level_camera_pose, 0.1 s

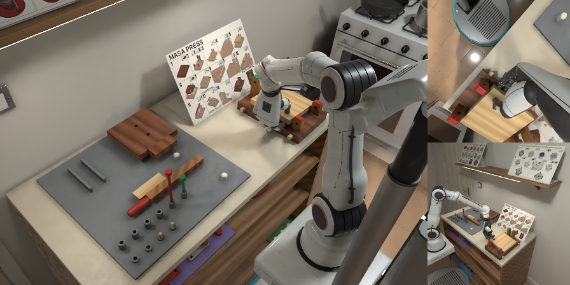R 282 983 1141, 50 59 64, -36 81 -46, 26, tips 23 55 172, 29 100 178, 5 103 177, -18 102 173, -38 113 157. Base. Camera 1070, 0 71 71, 100 -1 0
R571746535550559564464581454026t500500500i500500500m500500500r500500500l500500500 B500500500

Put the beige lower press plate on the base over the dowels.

R570747533550559564464581454028i500498500m500507501r500499500l500497500
